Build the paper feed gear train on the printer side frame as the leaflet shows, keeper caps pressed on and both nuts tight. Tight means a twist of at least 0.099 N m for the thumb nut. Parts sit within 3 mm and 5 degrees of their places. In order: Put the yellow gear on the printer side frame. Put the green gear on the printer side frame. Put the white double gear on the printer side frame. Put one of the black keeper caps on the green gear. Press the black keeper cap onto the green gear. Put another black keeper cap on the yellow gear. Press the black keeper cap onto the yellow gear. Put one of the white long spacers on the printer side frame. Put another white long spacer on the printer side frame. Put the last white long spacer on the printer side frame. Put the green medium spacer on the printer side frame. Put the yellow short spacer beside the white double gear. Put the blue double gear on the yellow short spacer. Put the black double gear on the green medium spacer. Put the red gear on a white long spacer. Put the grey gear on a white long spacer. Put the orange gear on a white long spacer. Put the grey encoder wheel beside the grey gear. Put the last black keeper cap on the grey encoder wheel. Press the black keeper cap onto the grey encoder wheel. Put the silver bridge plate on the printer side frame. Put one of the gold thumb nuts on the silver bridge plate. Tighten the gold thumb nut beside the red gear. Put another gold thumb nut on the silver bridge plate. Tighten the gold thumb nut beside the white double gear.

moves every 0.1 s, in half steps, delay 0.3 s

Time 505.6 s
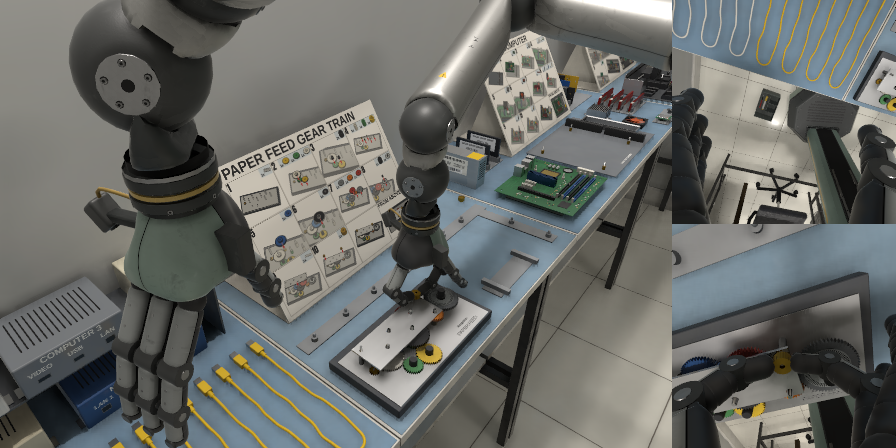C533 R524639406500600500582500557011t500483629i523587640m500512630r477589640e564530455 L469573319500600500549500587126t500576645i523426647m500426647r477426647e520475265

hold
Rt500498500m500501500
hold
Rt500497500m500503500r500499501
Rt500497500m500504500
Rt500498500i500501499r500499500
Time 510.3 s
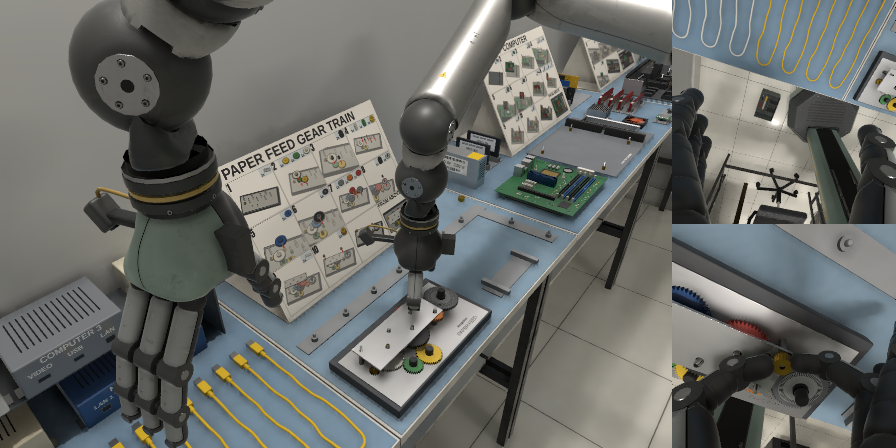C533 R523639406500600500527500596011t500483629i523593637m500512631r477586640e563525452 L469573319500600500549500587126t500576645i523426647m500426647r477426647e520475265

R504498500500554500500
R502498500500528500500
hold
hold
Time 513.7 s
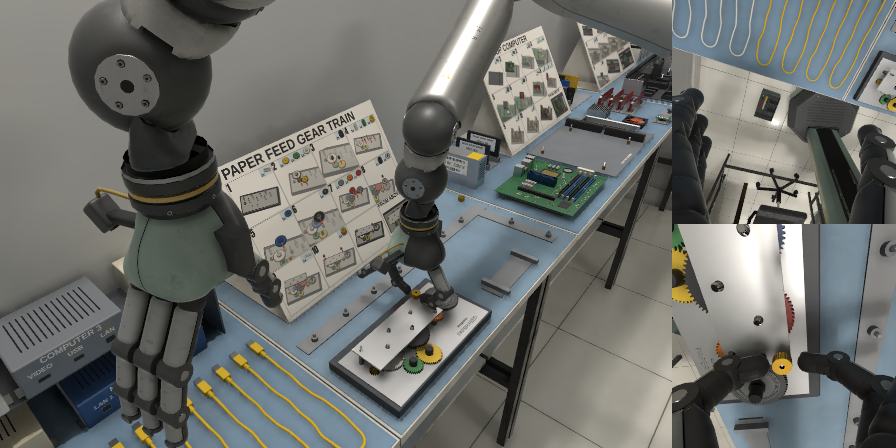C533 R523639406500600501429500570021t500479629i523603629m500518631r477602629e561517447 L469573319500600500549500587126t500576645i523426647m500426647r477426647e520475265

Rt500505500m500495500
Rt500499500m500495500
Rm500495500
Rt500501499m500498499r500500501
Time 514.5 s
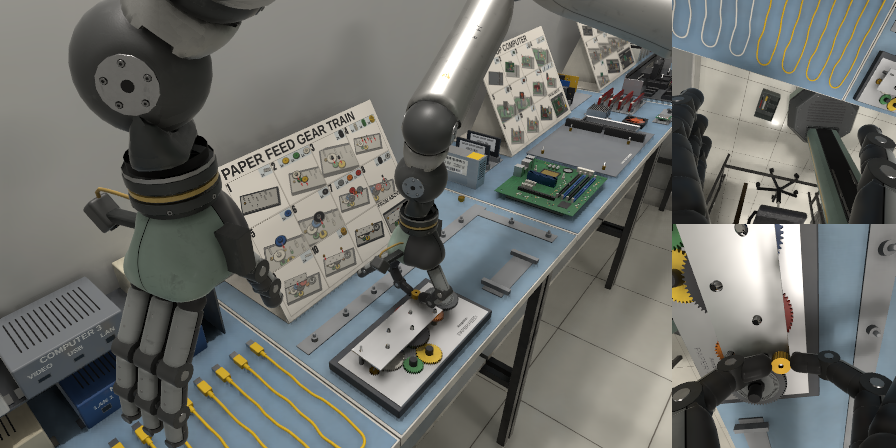C533 R523639406500600501429500570013t500481630i523603629m500512631r477602629e561517447 L469573319500600500549500587126t500576645i523426647m500426647r477426647e520475265

Ri500494505r500496503
R502498500498502500500t500503499r500495504
R502498500498520500500i500498501
R504498500500540500500i500502499r500496503
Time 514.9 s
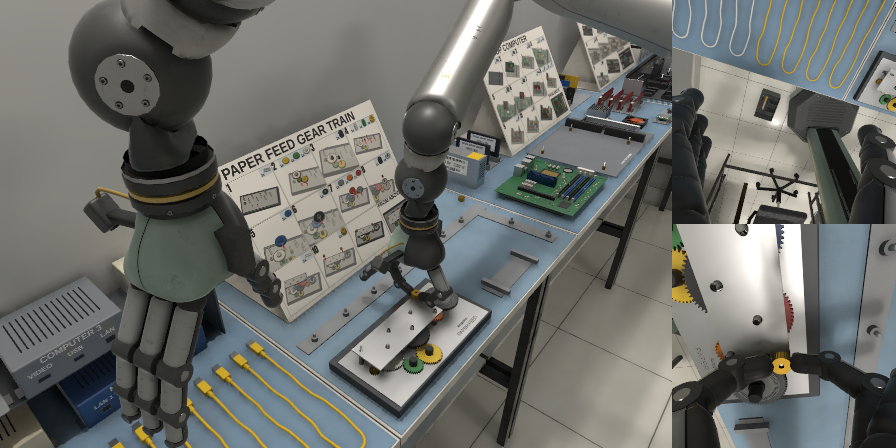C533 R523639406500600501429500570011t500483629i523596635m500512630r477596634e561517447 L469573319500600500549500587126t500576645i523426647m500426647r477426647e520475265

R504498500500564500500i500502498r500496503
R504498502500584500500i500499501m500496498r500496502
R502498502500592500500i500497502m500495498r500496502
R502498502500594500500r500497502
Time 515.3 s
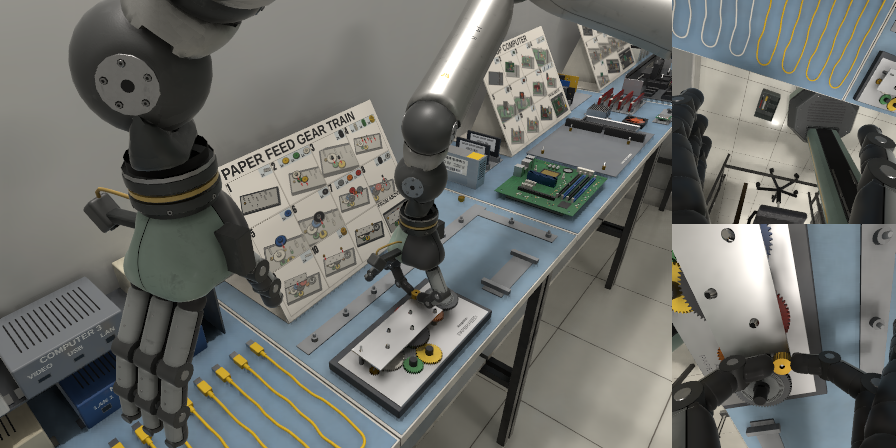C533 R523639406500600500440500580011t500483629i523592638m500512630r477592637e562518448 L469573319500600500549500587126t500576645i523426647m500426647r477426647e520475265

R504498500500594500500i500499500e503520510
R504498500502594500500i500499500r500499501e502518508
R504498500502592500500i500498501e503520510
R504498500500592500500i500496502e505522512
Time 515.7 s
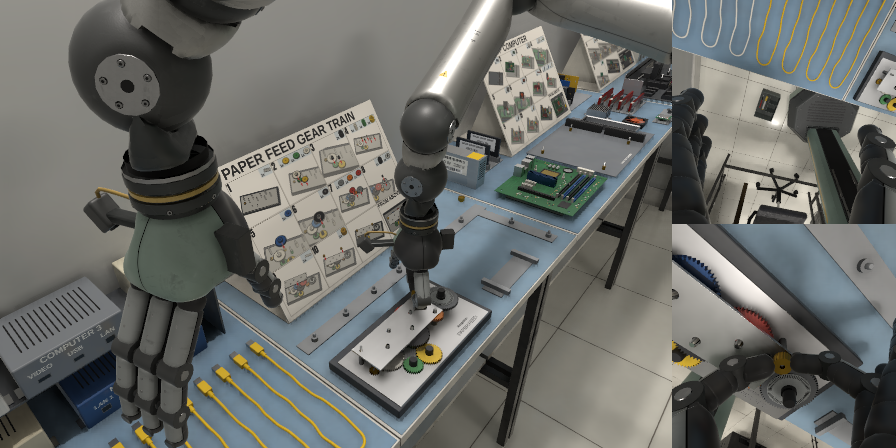C533 R523639406500600500511500599011t500483629i523591639m500512630r477588640e563524452 L469573319500600500549500587126t500576645i523426647m500426647r477426647e520475265

R504498500500576502500e502516508
R504500500500554502500
R504498500500530500500
hold
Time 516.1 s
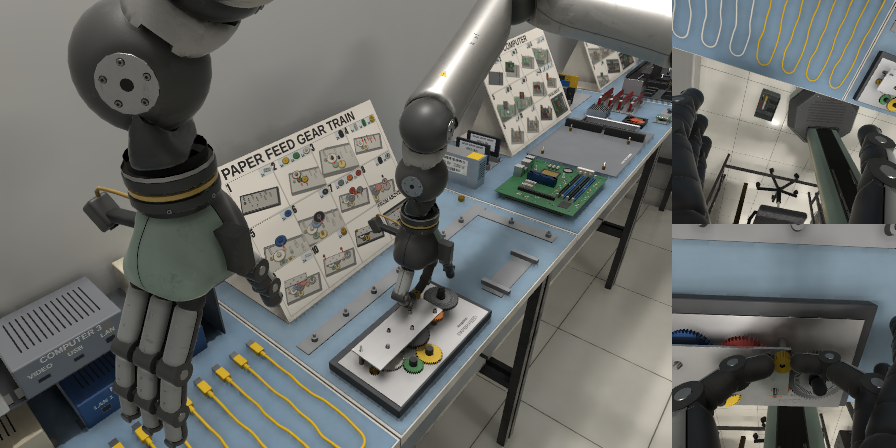C533 R524639406500600500570500571011t500483629i523588640m500512631r477587640e564528454 L469573319500600500549500587126t500576645i523426647m500426647r477426647e520475265

hold
hold
hold
Rt500502499m500497498
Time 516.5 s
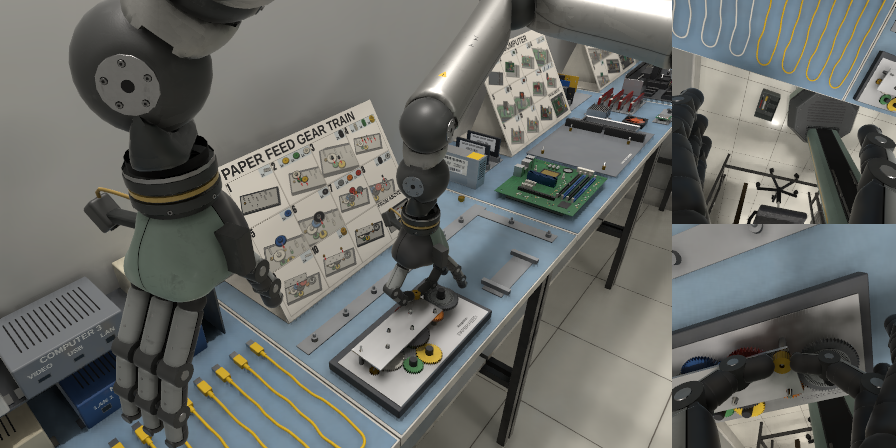C533 R524639406500600500583500556011t500483629i523587640m500512631r477587640e564529455 L469573319500600500549500587126t500576645i523426647m500426647r477426647e520475265

Rt500501500m500499500
Rt500499500m500501500
hold
Rt500499500m500501500
Rt500498500m500501500
Rt500496500m500504500
Rt500495500
Rt500497500i500504498m500504500r500504498
Rt500500499i500509494r500509494
Rt500501500i500512492r500511492
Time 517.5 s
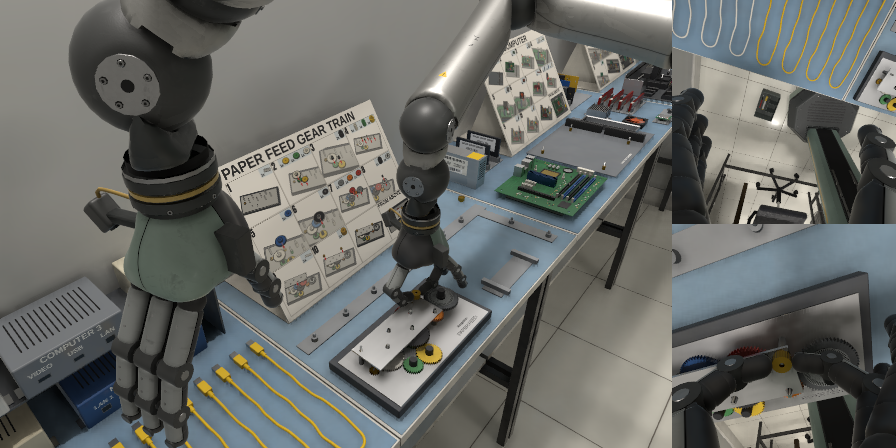C533 R524639406500600500582500557016t500481629i523587640m500514631r477587640e564529455 L469573319500600500549500587126t500576645i523426647m500426647r477426647e520475265

Ri500510493r500509493
R502498500500496500500t500501500i500508494r500507494
R502498500500478500500r500505496
R502498500500458500500i500503497
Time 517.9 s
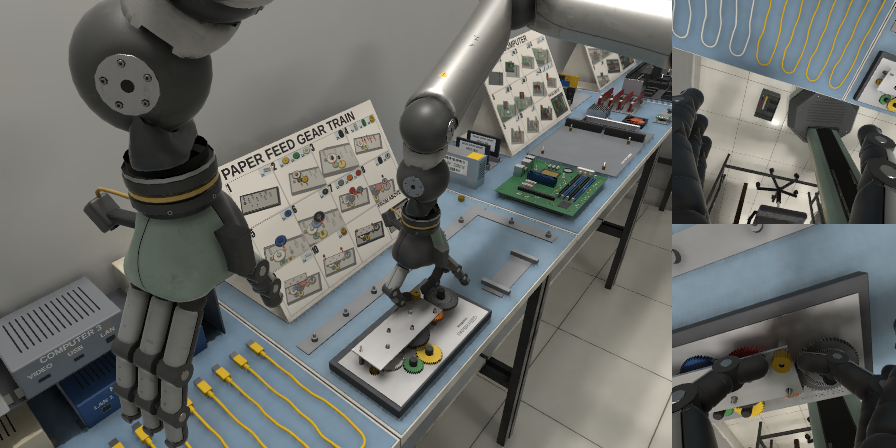C533 R524639406500600500582500557021t500479629i523594636m500518631r477594636e564529455 L469573319500600500549500587126t500576645i523426647m500426647r477426647e520475265

R500500500500434500500r500502498
R500500502500414500500
R500498502500406502500
R502498502500406502500r500503497e495474486
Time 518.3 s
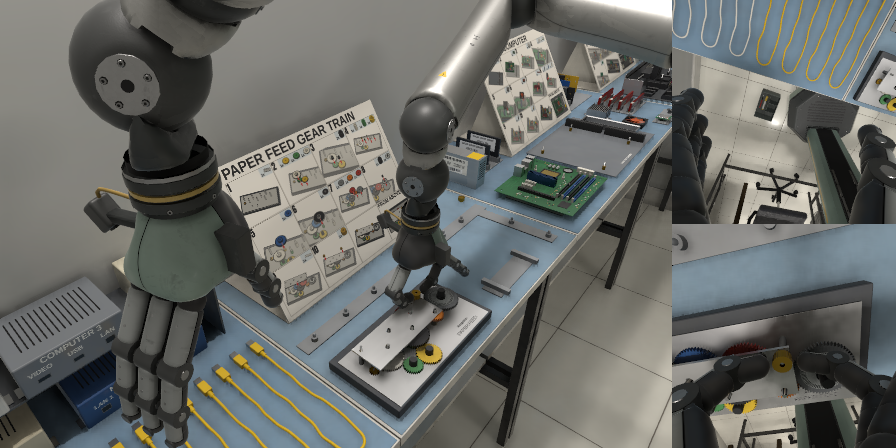C533 R524639406500600500572500569021t500479629i523601630m500518631r477602630e564528454 L469573319500600500549500587126t500576645i523426647m500426647r477426647e520475265

R500498500500406500500r500504496
R500498500500406500500r500504496
R500498500500404500500
R502500500500412500500
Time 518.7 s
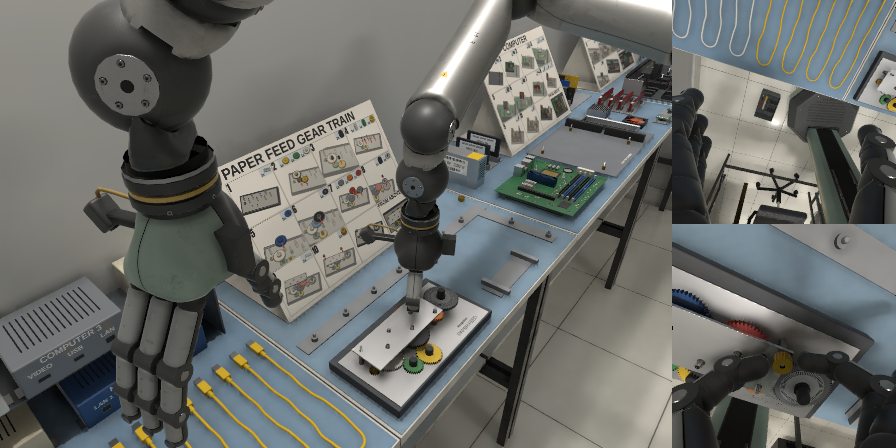C533 R523639406500600500506500600021t500479629i523602629m500518631r477599632e563522451 L469573319500600500549500587126t500576645i523426647m500426647r477426647e520475265

R502498500500426500500
R504498500500450500500
R502498500500474500500
R502500502500492500500
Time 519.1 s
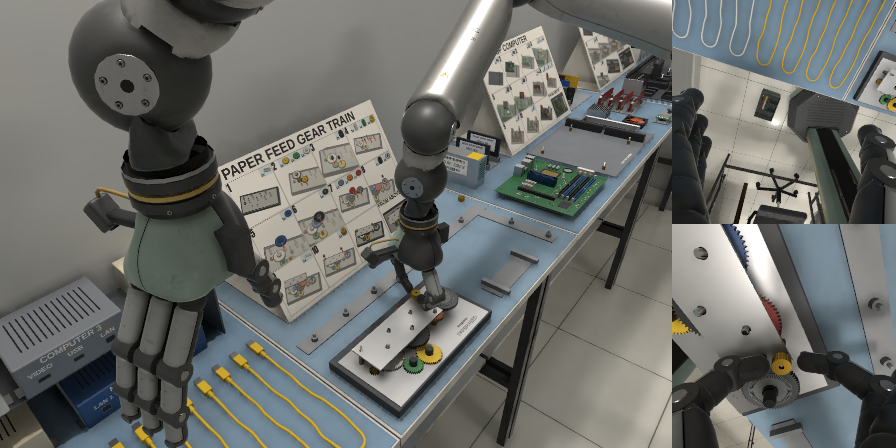C533 R523639406500600500447500585021t500479629i523602629m500518631r477599632e562519449 L469573319500600500549500587126t500576645i523426647m500426647r477426647e520475265

hold
hold
R502498500t500502500m500497499r500504497
Rt500505500m500494499
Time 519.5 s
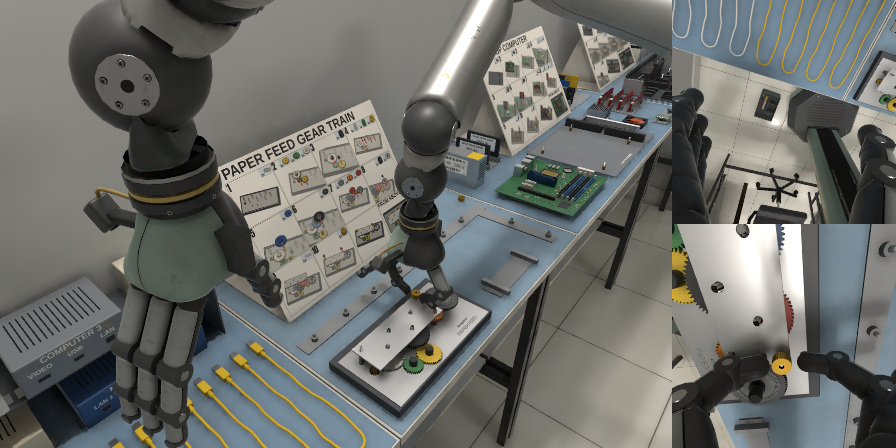C533 R523639406500600500429500570021t500479629i523602629m500518631r477599632e561518447 L469573319500600500549500587126t500576645i523426647m500426647r477426647e520475265

hold
Rt500504500m500495500
Rt500499500m500495500
Rt500500499m500499499
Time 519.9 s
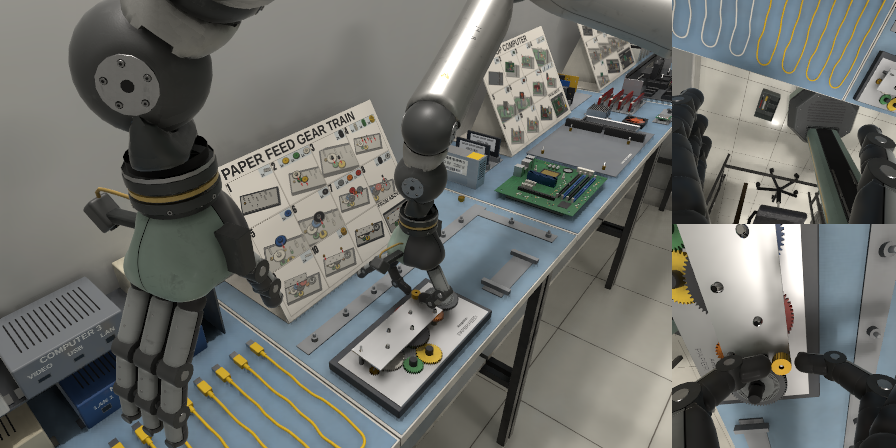C533 R523639405500600500429500570014t500482629i523602629m500514630r477602630e561518447 L469573319500600500549500587126t500576645i523426647m500426647r477426647e520475265

Rt500501498i500497503m500497497r500497503
Ri500495504r500494505
Rt500504499i500494505m500496499r500494505
Rt500503499i500494505r500494504
Ri500494505r500494504
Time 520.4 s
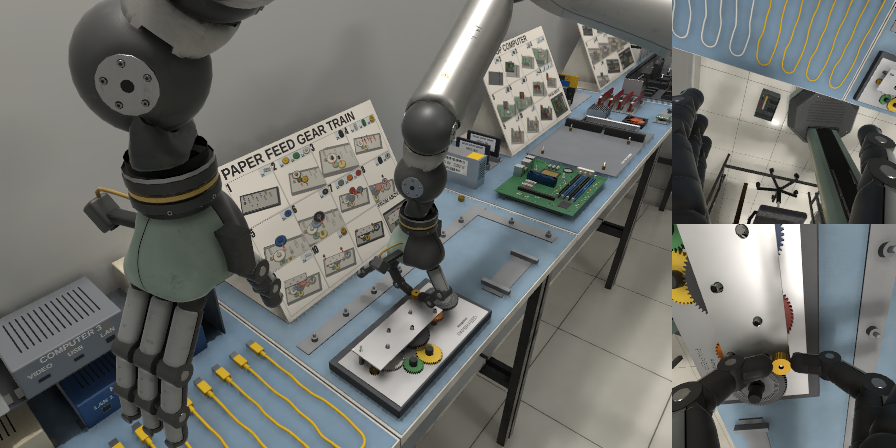C533 R523639406500600500429500570012t500482629i523602630m500512630r477602630e561518447 L469573319500600500549500587126t500576645i523426647m500426647r477426647e520475265

Ri500493505m500496498r500494504
R502498502500504500500i500494504r500494504
R504498502500522500500i500495503r500494504
R504500502500544500500i500496503
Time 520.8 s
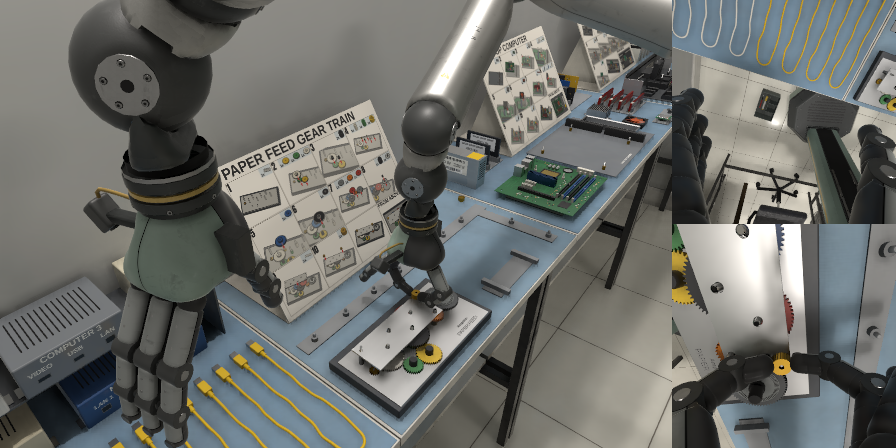C533 R523639405500600500429500570011t500483629i523596635m500512631r477594636e561518447 L469573319500600500549500587126t500576645i523426647m500426647r477426647e520475265

R504500500500566500500e503514510
R504500500500584500500e505518512
R504500500500594500500e505522514
R504498500500594502500i500501499e505524516
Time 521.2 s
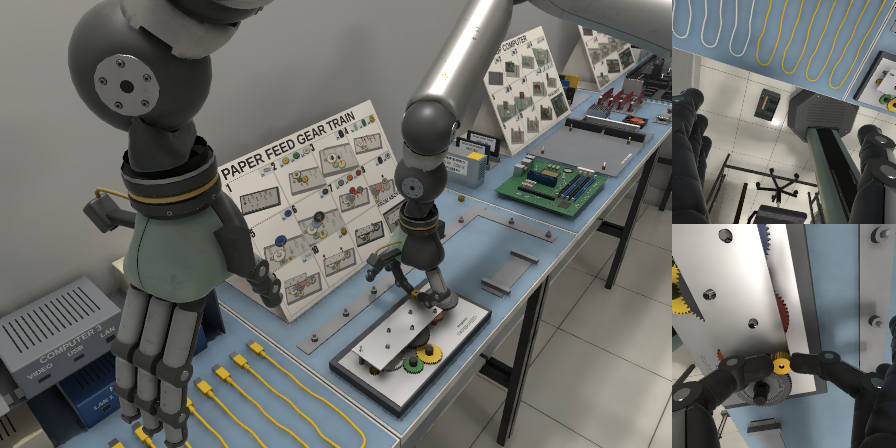C533 R523639406500600500446500584011t500483629i523589640m500512630r477588640e562520449 L469573319500600500549500587126t500576645i523426647m500426647r477426647e520475265

R504498500500594502500e505522514
R504500500500594500500e505524512
R504498500500594500500i500499500e505524512
R506498500500590500500e505522512
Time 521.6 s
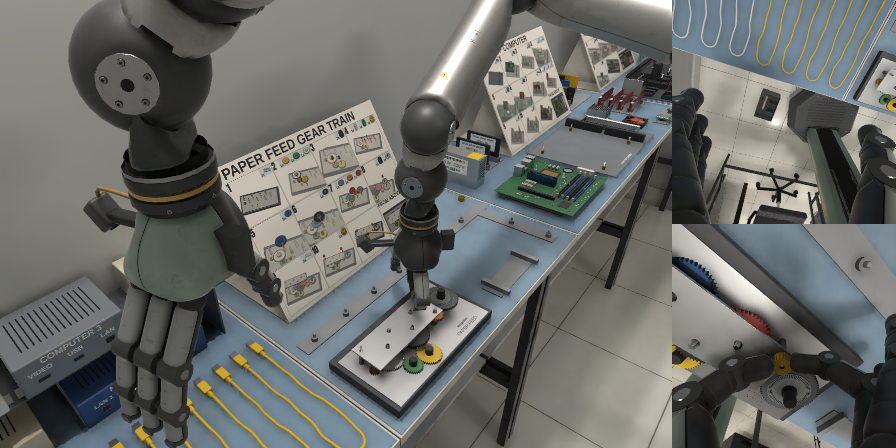C533 R523639406500600500503500600011t500483628i523587641m500512630r477587640e563523451 L469573319500600500549500587126t500576645i523426647m500426647r477426647e520475265

R504500500500574500500e502518508
R502500498500550500500e500512504
R502498500500528500500
hold
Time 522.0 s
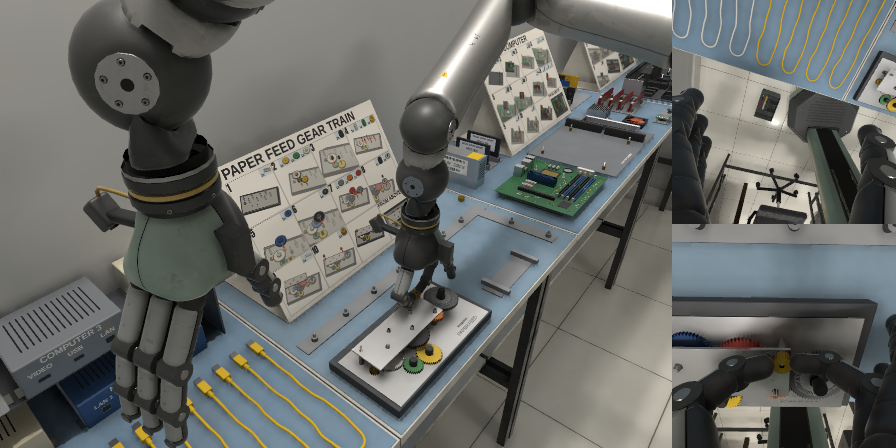C533 R524639406500600500567500574011t500483629i523587640m500512630r477587640e564528454 L469573319500600500549500587126t500576645i523426647m500426647r477426647e521475265

hold
hold
Rt500501500m500497499
Rm500499500
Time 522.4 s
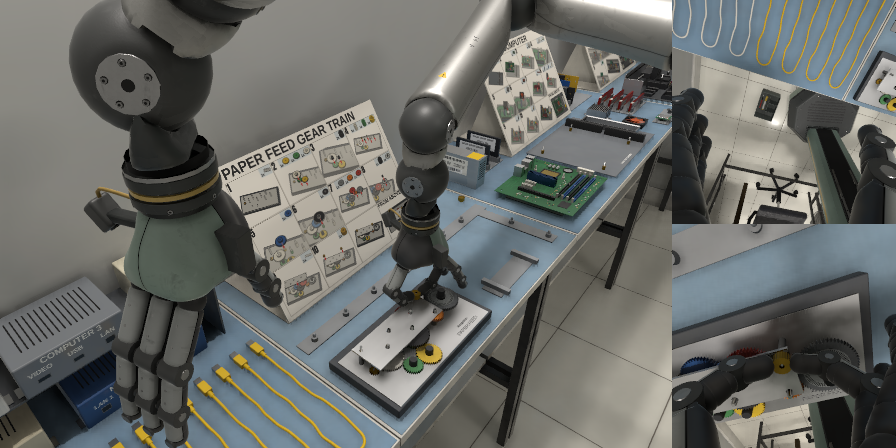C533 R524639406500600500583500556011t500483628i523587640m500512630r477587640e564529455 L469573319500600500549500587126t500576645i523426647m500426647r477426647e520475265

Rt500499500m500501500
hold
Rt500498500m500501500
Rm500501500
Rt500496500m500504500
Rt500497500
Rt500499500i500503498m500504500r500503498
Ri500509494r500509494
R504498500500496502500i500512492r500512492
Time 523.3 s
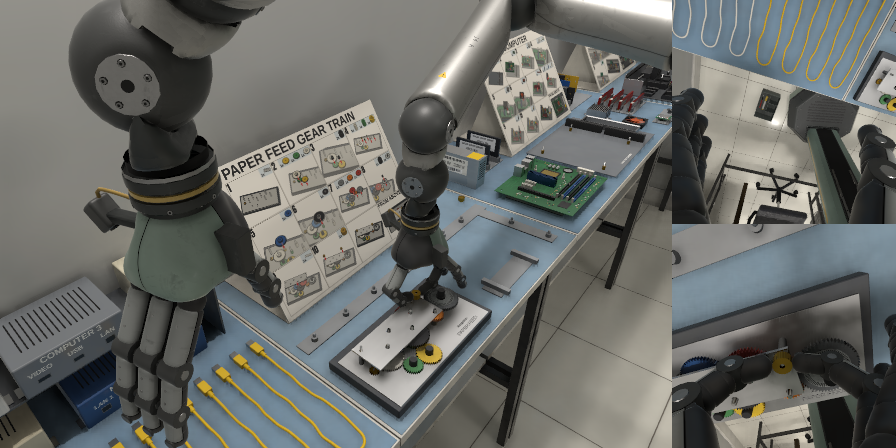C533 R524639406500600500582500557017t500480629i523587640m500515631r477587640e564529455 L469573319500600500549500587126t500576645i523426647m500426647r477426647e520475265

R502498500500478502500i500511492r500511492
R502500500500456500500i500508494r500507494
R500500500500434500500r500503497
R500498502500416500500i500503498r500504496
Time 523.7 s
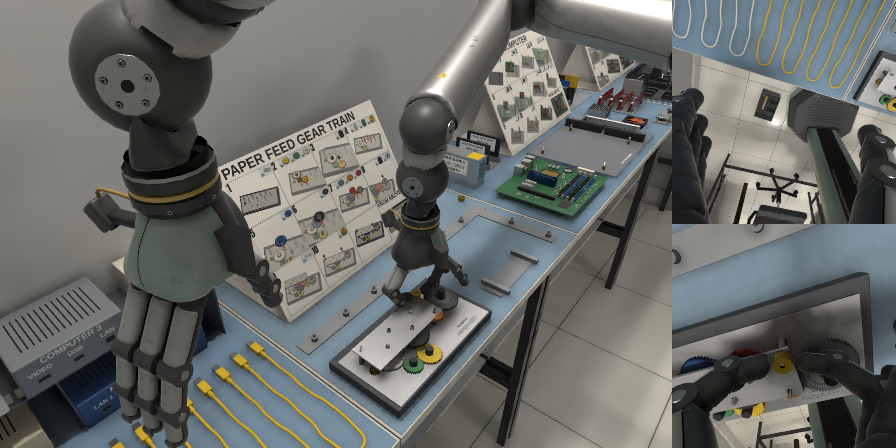C533 R524639406500600500582500558021t500480629i523594636m500518631r477594636e564529455 L469573319500600500549500587126t500576645i523426647m500426647r477426647e520475265

R500496502500408500500i500501499r500504496
R502498502500406500500e493474484
R502498500500406500500
R502500500500404500500i500503497
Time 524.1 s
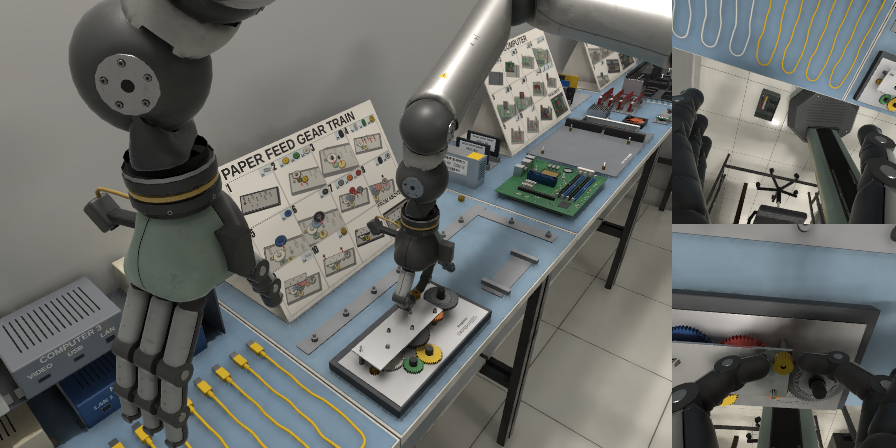C533 R523639406500600500548500588021t500480629i523602630m500518631r477598633e564527453 L469573319500600500549500587126t500576645i523426647m500426647r477426647e520475265

R502500500500406500500
R502498500500410500500r500504496
R502498500500426500500
R502500502500448500500
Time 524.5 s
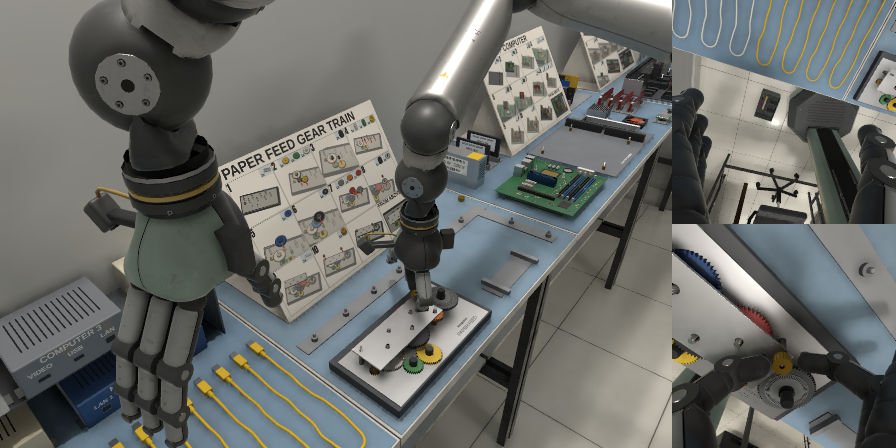C533 R523639406500600500479500598021t500480629i523600632m500518631r477598633e562522450 L469573319500600500549500587126t500576645i523426647m500426647r477426647e520475265

R500498500498474500500i500503497r500507494
R502498500500492500500
Rr500504496
hold
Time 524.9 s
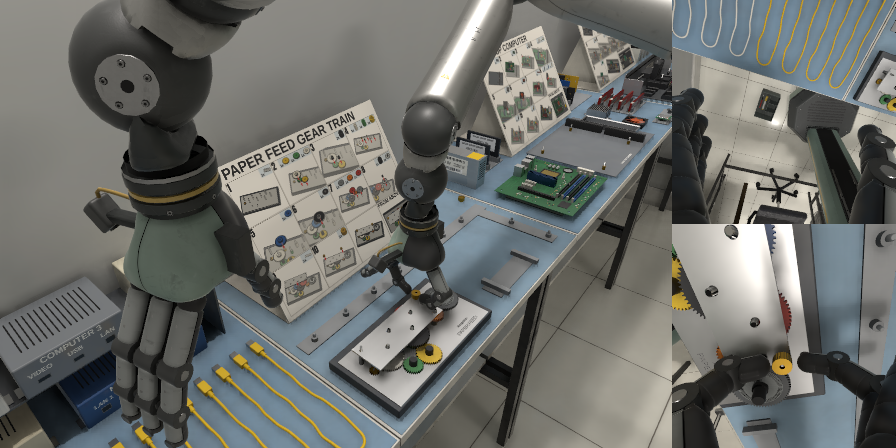C533 R523639406500600500431500573021t500480629i523601631m500518631r477598633e561518448 L469573319500600500549500587126t500576645i523426647m500426647r477426647e520475265

Rt500502500i500502498m500498500
Rt500505500m500495500
hold
Rt500504500m500495500
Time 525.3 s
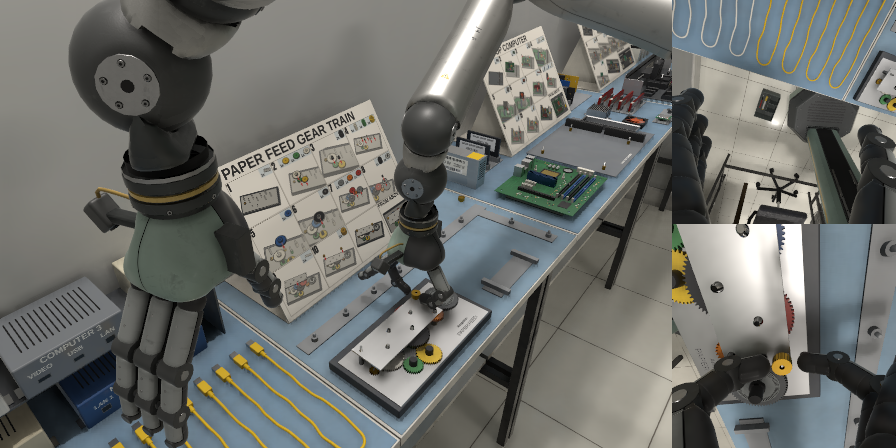C533 R523639405500600500429500570021t500480629i523601631m500518631r477601631e561518447 L469573319500600500549500587126t500576645i523426647m500426647r477426647e520475265

Rt500498500m500495500
Rt500499500m500499500
Rt500501499i500501499m500497498r500503497
Ri500498501r500500499
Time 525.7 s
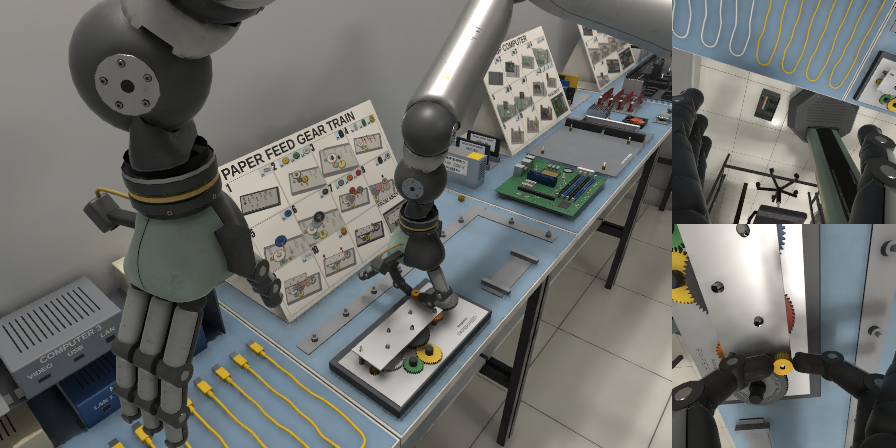C533 R523639405500600500429500570012t500483629i523600632m500513631r477598633e561518447 L469573319500600500549500587126t500576645i523426647m500426647r477426647e520475265

Rt500504499i500497503m500496498r500498501
Ri500497502r500498501
Ri500498501
Rr500501499
R502498502500504502500i500495503
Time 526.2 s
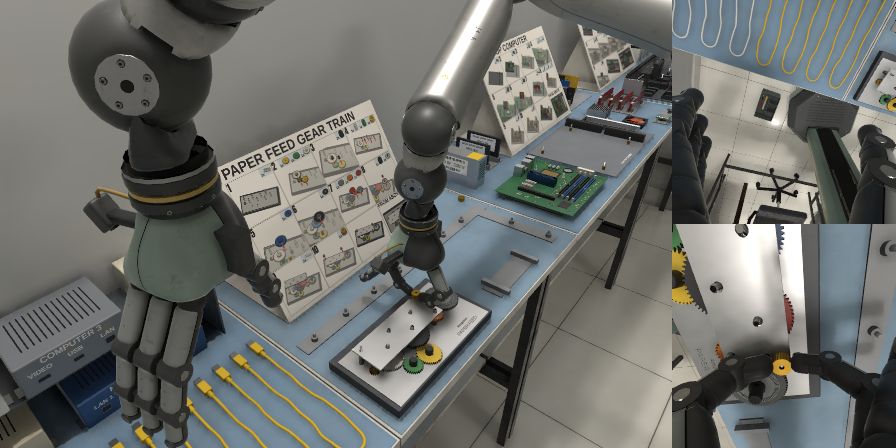C533 R523639405500600500429500570012t500483629i523596635m500512630r477595636e561518447 L469573319500600500549500587126t500576645i523426647m500426647r477426647e520475265

R502498502500520502500i500494504m500496498
R502500502500542500500i500493504
R504498502498568500500e503514510
R504498502498586500500
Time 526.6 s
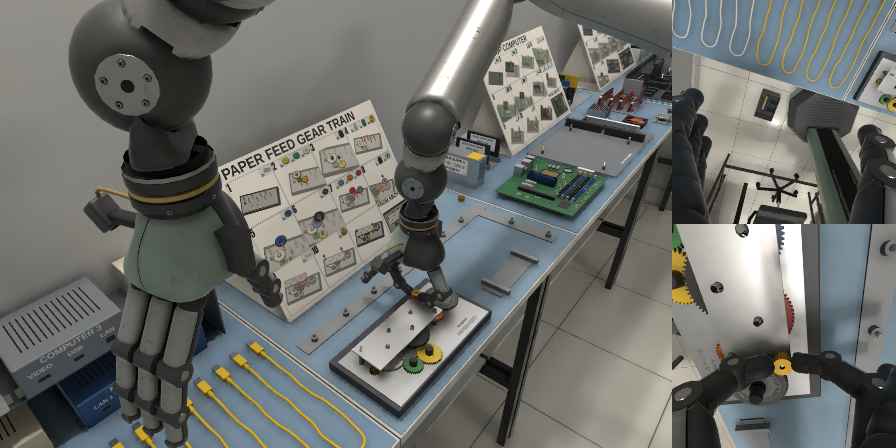C533 R523639405500600500431499573011t500484629i523592637m500512631r477590639e561518448 L469573319500600500549500587126t500576645i523426647m500426647r477426647e520475265

R504500502500592500500
R504500500500594500500
R504498500500596500500
R504498500500594500500
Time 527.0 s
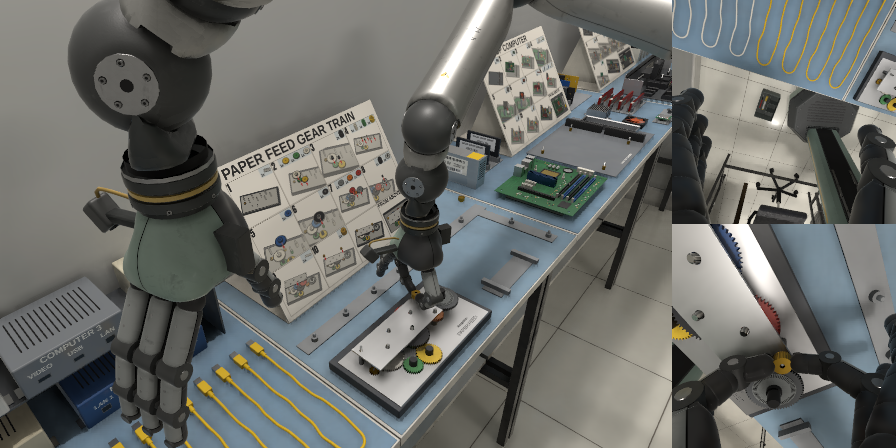C533 R523639406500600500469500595011t500483629i523586640m500512630r477590640e562521450 L469573319500600500549500587126t500576645i523426647m500426647r477426647e520475265

R504500500500594500500
R502500498500590500500e502518506
R504498498500574500500
R504498498500550500500
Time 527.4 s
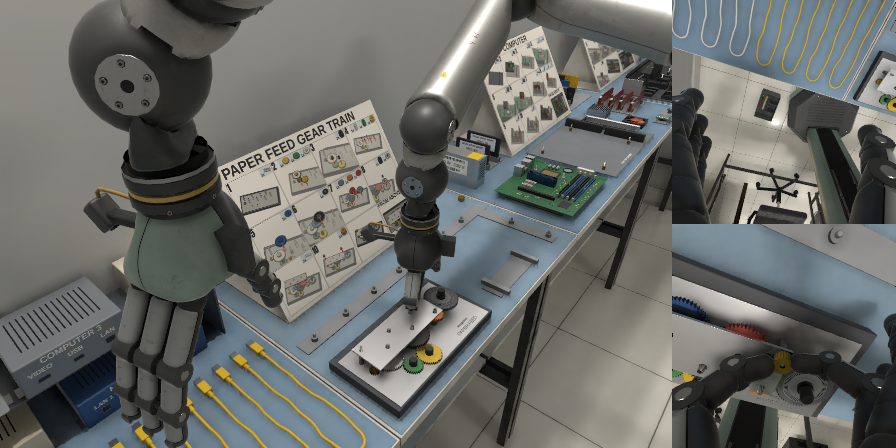C533 R524639406500600500546500589011t500484629i523586640m500512630r477590640e564528454 L469573319500600500549500587126t500576645i523426647m500426647r477426647e520475265

R502500500500526500500
hold
hold
hold
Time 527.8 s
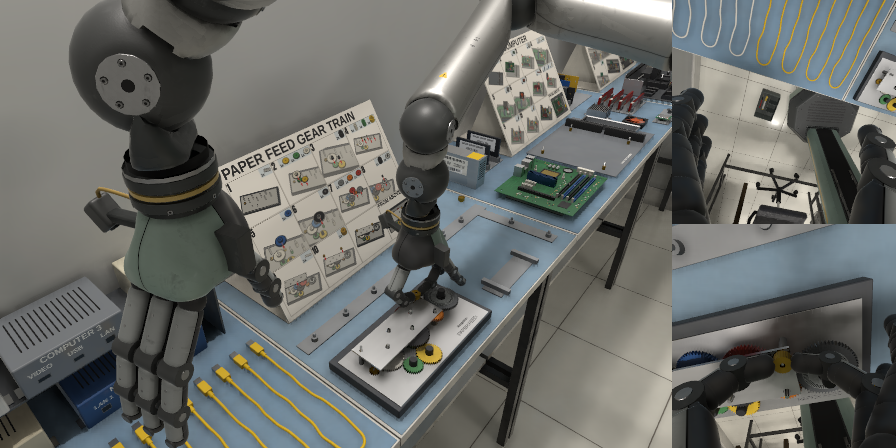C533 R524639406500600500582500558011t500484629i523586640m500512630r477590640e564530455 L469573319500600500549500587126t500576645i523426647m500426647r477426647e521476265

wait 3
R502500498t500502499m500497499r500503498
Rt500501500m500499500r500501499
Rt500499500m500501500r500501500
hold
Rt500498500m500501500
Rt500498500r500501500
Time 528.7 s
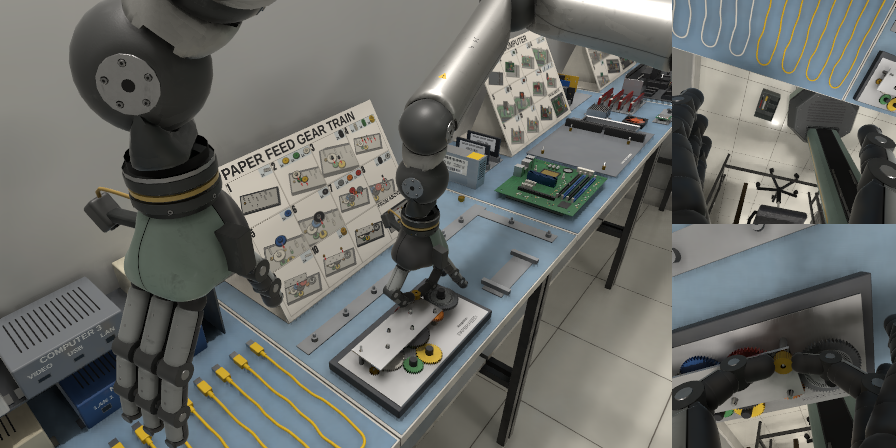C533 R524639406500600500582500557012t500484629i523586640m500513631r477589640e564530455 L469573319500600500549500587126t500576645i523426647m500426647r477426647e521476265

Rt500496500m500503500
Rt500497500m500504499
hold
Ri500507496m500502500r500506496
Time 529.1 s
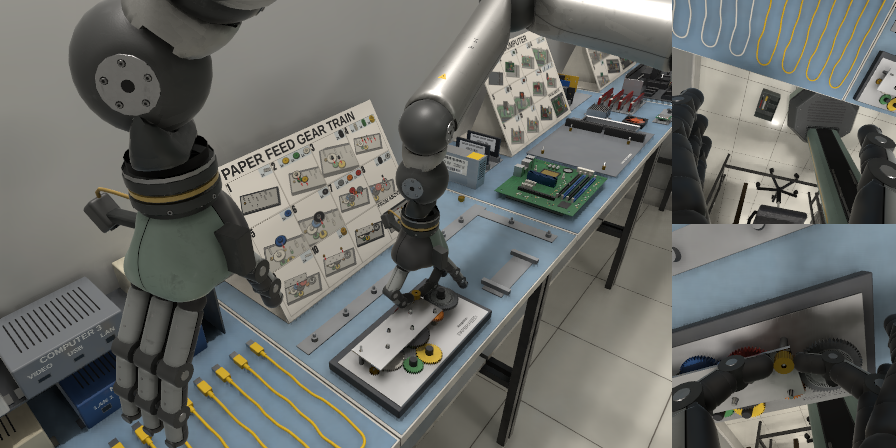C533 R524639405500600500582500557015t500482629i523586640m500515631r477591639e564530455 L469573319500600500549500587126t500576645i523426647m500426647r477426647e521476265

R504498502500496500500i500511493
R504498502500480500500i500513491r500511492
R502498502500458502500i500510493r500508494
R500498500500434502500i500506495r500505496
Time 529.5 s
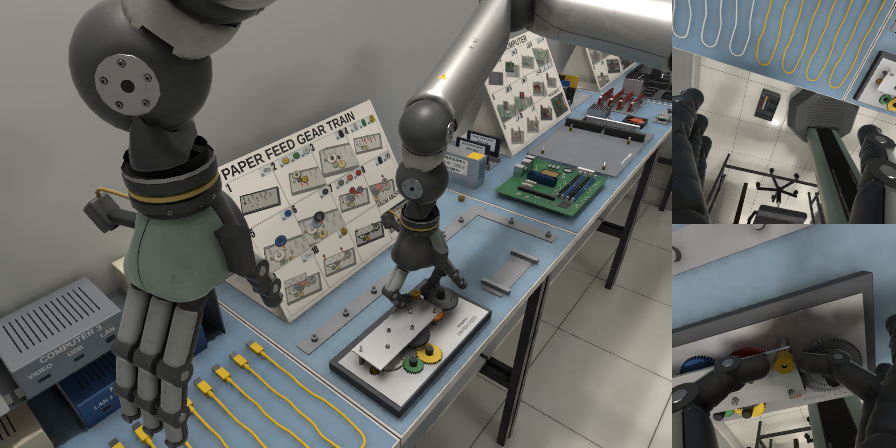C533 R524639405500600500581500558021t500480629i523592638m500518630r477591638e564530454 L469573319500600500549500587126t500576645i523426647m500426647r477426647e521476265

R502498502500416500500i500503497r500504497
R500498502500406500500i500502498r500505496e491474485
R500498502500406500500
R500498500500406500500
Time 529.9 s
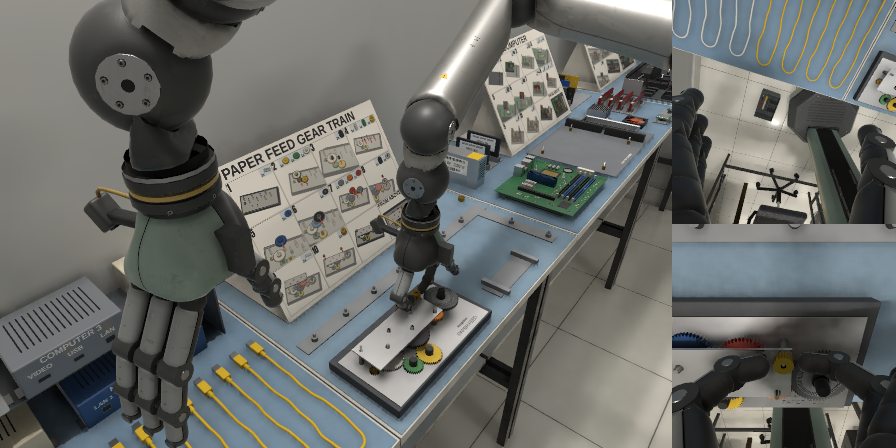C533 R524639405500600500547500588021t500479629i523601630m500518631r477598633e564527453 L469573319500600500549500587126t500576645i523426647m500426647r477426647e521476265

R502500498500408500500
R500498500500408502500
R502498500500412500500
R502498500500428500500
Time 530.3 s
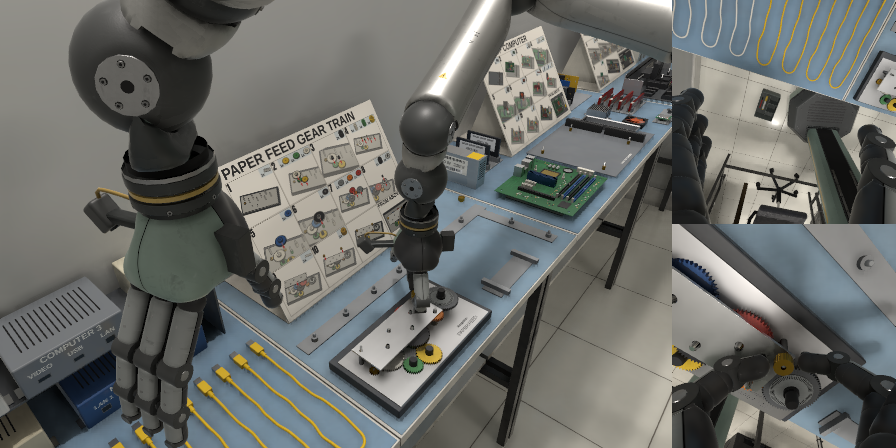C533 R523639405500600500479500598021t500479629i523603629m500518631r477602630e562522450 L469573319500600500549500587126t500576645i523426647m500426647r477426647e520475265

R502500500500448500500
R502500500500474500500
hold
hold
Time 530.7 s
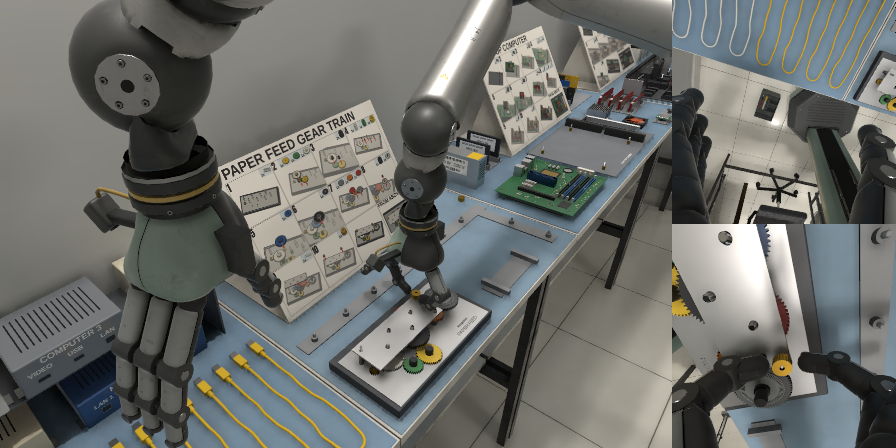C533 R523639405500600500431500573021t500479629i523603629m500518631r477602629e561519448 L469573319500600500549500587126t500576645i523426647m500426647r477426647e520475265

hold
Rt500504500m500496500
R504498502t500505500m500495500
Rt500505500m500495500
Rt500504500m500495500
Rt500498500m500495500
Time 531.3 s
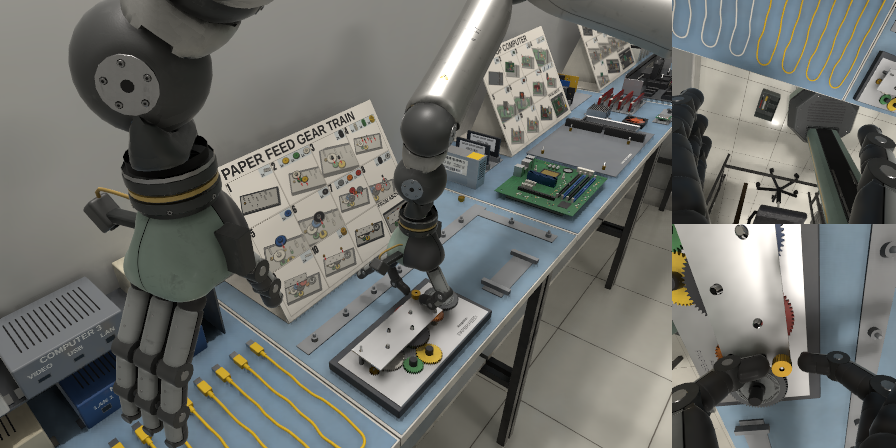C533 R523639405500600500429500570021t500480629i523603629m500518631r477602629e561518447 L469573319500600500549500587126t500576645i523426647m500426647r477426647e520475265

Rt500499499m500499499
Rt500501498i500497503m500497497r500498502
Rt500503498i500494505r500495504
Rm500496499r500494505
Rt500503499i500494505m500497499r500494505
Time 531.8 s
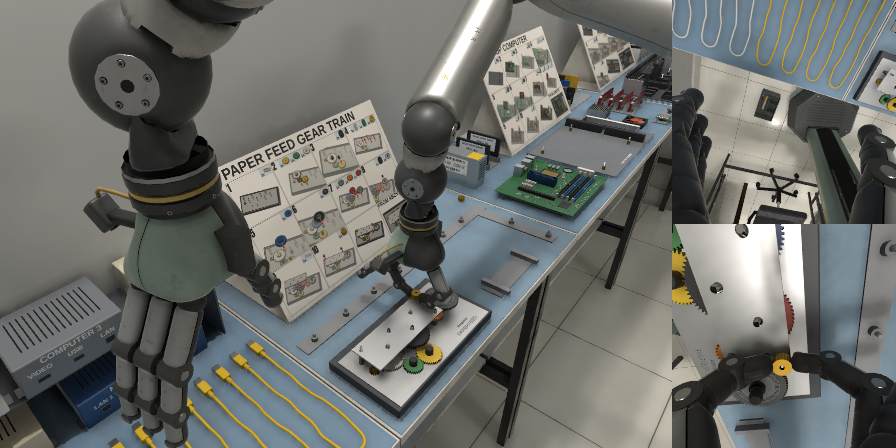C533 R523639405500600500429500571013t500482629i523603629m500513631r477602629e561518447 L469573319500600500549500587126t500576645i523426647m500426647r477426647e520475265

Ri500494505r500494505
Ri500493505m500496498r500494504
R504498500500512500500r500497502
R504498502500530500500i500498502
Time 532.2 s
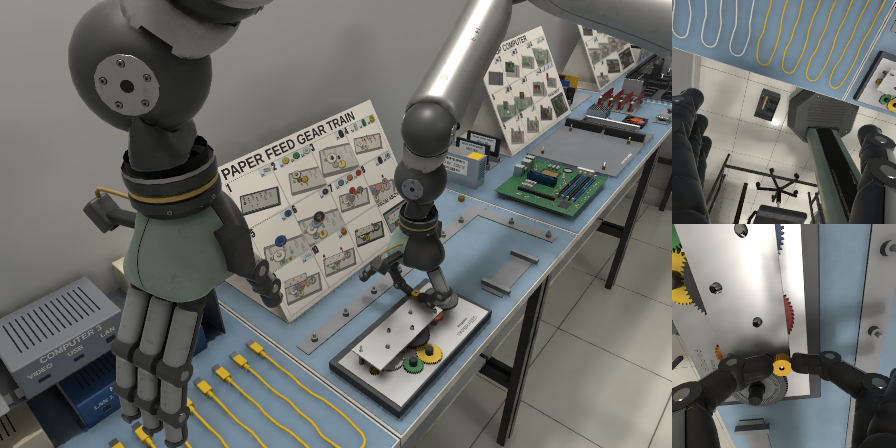C533 R523639405500600500429500571012t500483628i523596634m500512630r477597634e561518447 L469573319500600500549500587126t500576645i523426647m500426647r477426647e520475265

R504498502500554500500i500497502r500497502e504510508
R504498502500578502500e507514512
R504498502500590502500t500503499i500499500e507520516
R504498502498594500500i500499500e505524518
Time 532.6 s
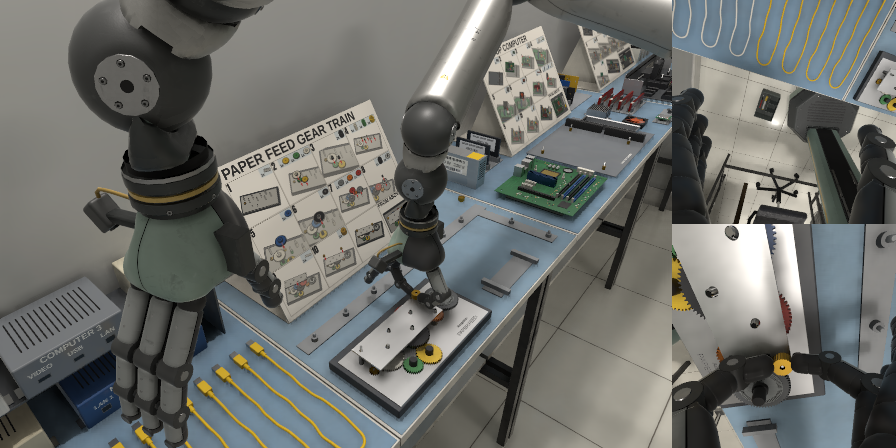C533 R523639406500600501437500578011t500483628i523591639m500512630r477592637e561519448 L469573319500600500549500587126t500576645i523426647m500426647r477426647e520475265

R504498502498594500500
R504498500500594500500i500498501
R504498500500594500500
R504498500500594500500
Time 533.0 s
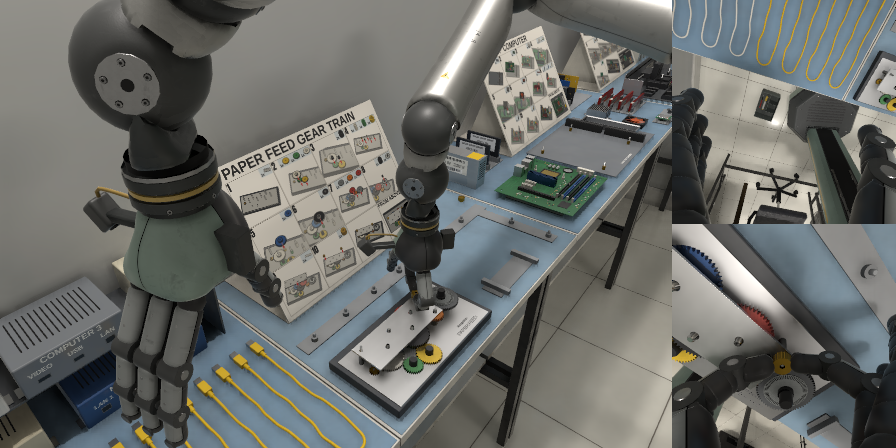C533 R523639406500600500494500600011t500483629i523589640m500512630r477589640e563523451 L469573319500600500549500587126t500576645i523426647m500426647r477426647e520475265

R504500500500580500500
R504498498500562500500
R504498500500538500500
R504498500500516500500
